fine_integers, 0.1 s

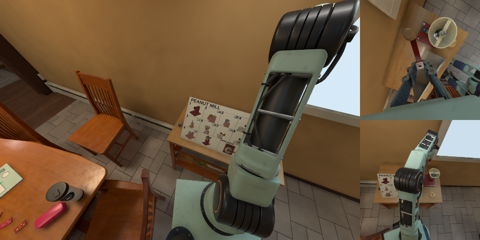R 526 -281 337, 0 0 -100, -93 -37 0, 22. Base. Head 5 52. Camera -5 141 763, 61 5 -79, 9 -100 0
52634,-28094,33718,-25930,17663,-35,2195,0,0,0,882,9069

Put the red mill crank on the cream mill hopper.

51295,-30035,34584,-24596,19598,-131,1163,3,2,0,886,9069
